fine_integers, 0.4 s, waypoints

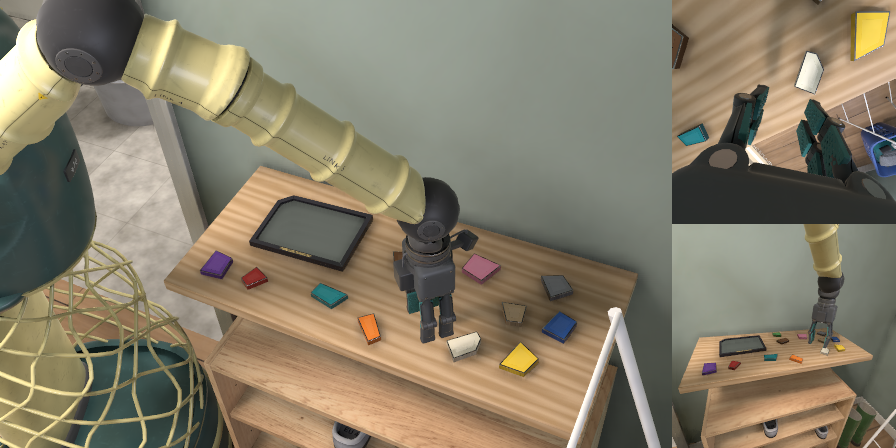R 826 -253 75, 0 0 -100, 34 -94 0, 50. Base. Camera 840 -1040 1076, -12 70 -71, 99 8 -10
82638,-25262,7461,-30912,-5496,45,4973,0,0,0

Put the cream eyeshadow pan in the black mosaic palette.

87734,-26522,4985,-30944,-5639,-24,4973,16,0,0
